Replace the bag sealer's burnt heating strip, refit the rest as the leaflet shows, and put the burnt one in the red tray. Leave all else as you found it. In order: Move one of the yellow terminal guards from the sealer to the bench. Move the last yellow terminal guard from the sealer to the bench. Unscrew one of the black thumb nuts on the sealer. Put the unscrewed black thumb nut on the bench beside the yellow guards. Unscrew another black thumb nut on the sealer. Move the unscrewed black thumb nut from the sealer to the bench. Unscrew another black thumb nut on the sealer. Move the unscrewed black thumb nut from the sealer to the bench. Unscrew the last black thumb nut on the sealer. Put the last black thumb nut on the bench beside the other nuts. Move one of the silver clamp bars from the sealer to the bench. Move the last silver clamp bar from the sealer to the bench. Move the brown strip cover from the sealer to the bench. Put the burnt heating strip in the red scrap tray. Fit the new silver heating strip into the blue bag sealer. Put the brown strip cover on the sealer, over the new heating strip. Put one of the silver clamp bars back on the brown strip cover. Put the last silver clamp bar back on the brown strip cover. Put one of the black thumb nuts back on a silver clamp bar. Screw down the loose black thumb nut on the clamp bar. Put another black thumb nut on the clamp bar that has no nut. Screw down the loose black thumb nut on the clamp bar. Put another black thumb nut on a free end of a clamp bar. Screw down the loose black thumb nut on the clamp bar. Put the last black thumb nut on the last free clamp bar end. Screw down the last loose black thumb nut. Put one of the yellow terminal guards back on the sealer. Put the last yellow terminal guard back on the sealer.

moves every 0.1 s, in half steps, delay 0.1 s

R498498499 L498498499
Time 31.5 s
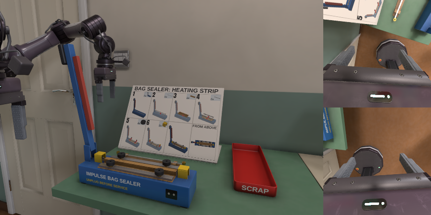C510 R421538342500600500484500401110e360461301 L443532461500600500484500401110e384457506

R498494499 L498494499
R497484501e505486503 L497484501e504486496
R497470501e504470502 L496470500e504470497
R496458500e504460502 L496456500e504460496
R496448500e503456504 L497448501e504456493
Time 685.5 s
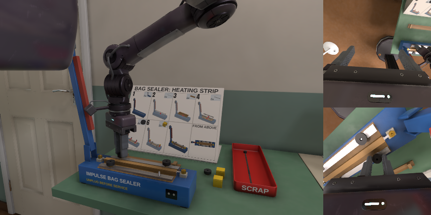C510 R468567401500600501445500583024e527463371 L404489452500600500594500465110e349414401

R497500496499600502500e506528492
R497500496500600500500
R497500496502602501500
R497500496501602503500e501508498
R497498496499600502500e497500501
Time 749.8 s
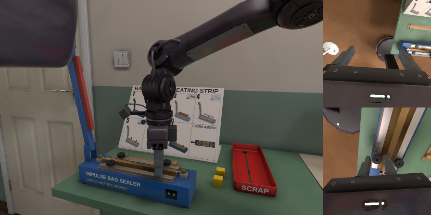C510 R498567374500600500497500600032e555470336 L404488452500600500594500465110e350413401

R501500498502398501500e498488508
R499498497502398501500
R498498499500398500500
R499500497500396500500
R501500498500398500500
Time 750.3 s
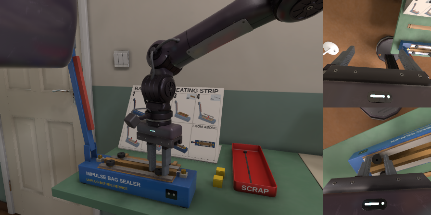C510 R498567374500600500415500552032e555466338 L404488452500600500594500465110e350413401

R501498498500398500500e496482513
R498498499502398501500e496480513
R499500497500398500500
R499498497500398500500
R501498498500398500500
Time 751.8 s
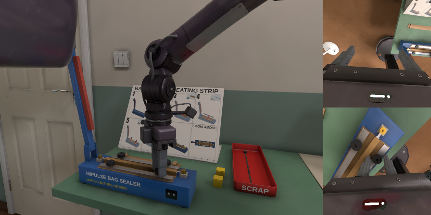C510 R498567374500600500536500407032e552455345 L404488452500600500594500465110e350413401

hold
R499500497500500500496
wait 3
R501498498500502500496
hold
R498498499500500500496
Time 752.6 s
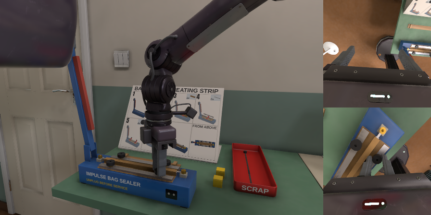C510 R498567373500600500535499406025e552456345 L404488452500600500594500465110e350413401

hold
R499500497502500501496
hold
hold
hold
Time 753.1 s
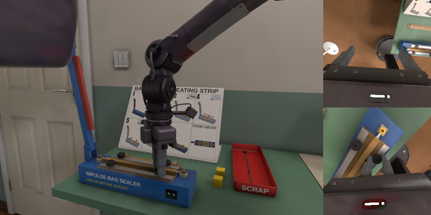C510 R498567373500600500535500406023e553456345 L404488452500600500594500465110e350413401

R499500497500526500500
R498500499500556500500e499506502
R498500499500578500500e500508500
R499500497500594500500
R499500497500602500500
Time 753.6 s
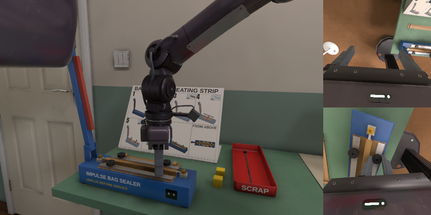C510 R498567374500600500489500401023e553457344 L404488452500600500594500465110e350413401

R499500497500602500500
R499500497500602500500
R499500497500602500500e503514495
R499500497500602500500e499512497
R499500497500602500500e501514494
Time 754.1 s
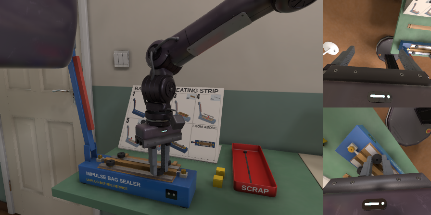C510 R498567374500600500411500454023e554462341 L404489452500600500594500465110e350413401

R499500497500602500500e500514496
R499500497500604500500
R499500497500604500500
R498500499500602500500
R498500499500602500500
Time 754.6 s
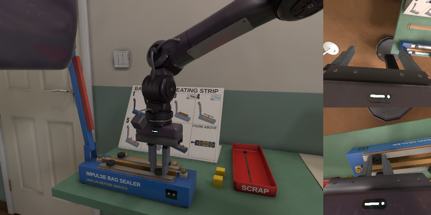C510 R498567374500600500413500550023e555466339 L404488452500600500594500465110e350413400

R498500499500602500500e499510497
R498500499500602500500e499508497
R498498499500602500500e500512496
R498498499500602500500e500512496
R498498499500602500500e498512495
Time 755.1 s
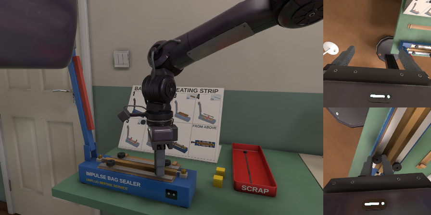C510 R498567374500600500494500600023e555469337 L404489452500600500594500465110e350413401

R498498499500604500500e500510496
R498498499500604500500e500510496
R498498499500602500500e500512496
R498498499500602500500e500510496
R498498499500602500500e500510496
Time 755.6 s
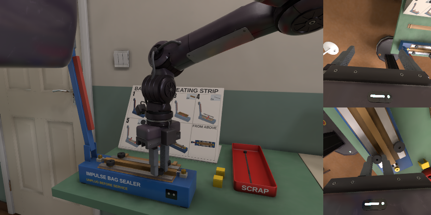C510 R498567374500600500580500559023e555472335 L404488452500600500594500465110e350413401

R498498499500600500500e500510496
R498498499500584500500e499510497
R498498499500564500500e499506497
R498498499500536500500e500502500
hold
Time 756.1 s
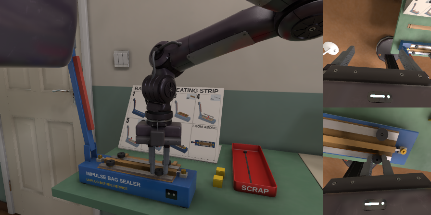C510 R498567374500600500599500489023e555475333 L404488452500600500594500465110e350413401

R498498499501502498500
hold
hold
R498498499500498500515
R498498499500498500509
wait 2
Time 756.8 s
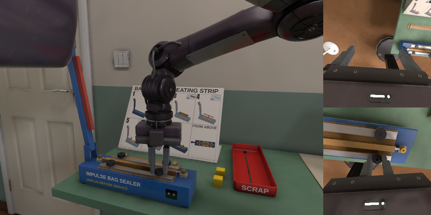C510 R498567374500600500599500484023e555475333 L404488452500600500594500465110e350413401

hold
R500500496500500500496
R502500496500496500500
R502500496500474500500
R501498498500448500500
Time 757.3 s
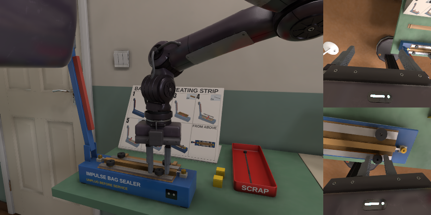C510 R498567374500600500599500485032e555475333 L404488452500600500594500465110e350413401

R498498499502422501500
R498500499502404501500
R499500497500400500500e499486511
R501498498500398500500e500484513
R501498498500396500500e499488511
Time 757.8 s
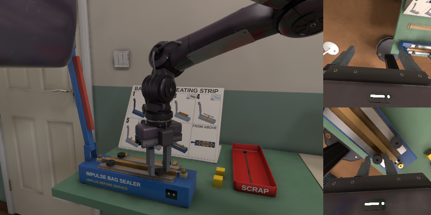C510 R498567374500600500582500557034e555473334 L404488452500600500594500465110e350413401

R499498497500398500503e497490510
R499498497500398500500e497488510
R501500498500398500500e499490511
R499500497502398501500e497490510
R499498497502398501503e497488510
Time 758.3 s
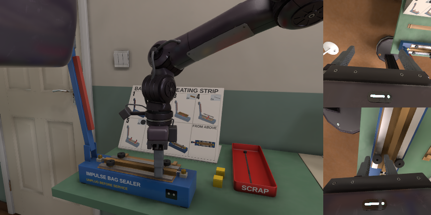C510 R498567374500600500497500600034e555470336 L404488452500600500594500465110e350413401

R501498498500398500496
R501500498500398500500
R498498499500398500500
R498498499500396500500e498484513
R499498497502396501500e497482510
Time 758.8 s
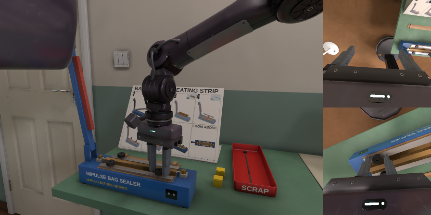C510 R498567374500600499420500560033e555467339 L404488452500600500594500465110e350413400

R501498498502398501500e498484508
R501500498500398500500e497486510
R499500497500398500500e496486512
R499498497500398500500e496486512
R501498498500396500500e497486510
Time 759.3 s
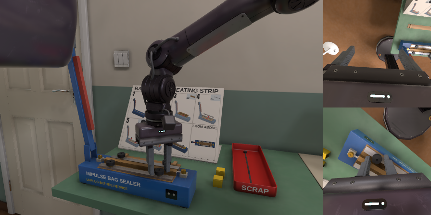C510 R498567374500600499406500466033e554462341 L404488452500600500594500465110e350413401

R500498500500398500500e496484512
R499500497500398500500e496484512
R499500497500398500500e496482512
R499500497500400500500e496482512
R501498498500416500500e496486509 Le507504504
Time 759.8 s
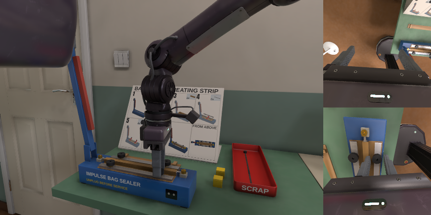C510 R498567374500600500477500403033e553458344 L404488452500600500594500465110e350412401

R501500498500436500500e496490509
R499498497500464500500
hold
hold
R501500498500500500500
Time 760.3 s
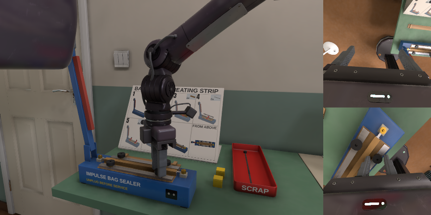C510 R498567373501600500536500407033e552455346 L404488452500600500594500465110e350413401

hold
hold
R499500497500500500495
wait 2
R501498498
hold
R501498498500500500495
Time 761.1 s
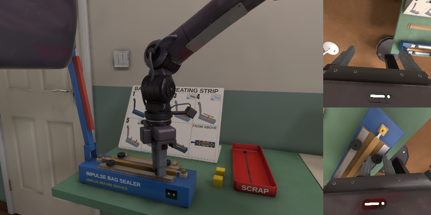C510 R498567373501600500536500407028e552455346 L404488452500600500594500465110e350413401

hold
R498500499500500500495
hold
R498500499502500501495
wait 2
R499498497500518500500
R499498497500538500500
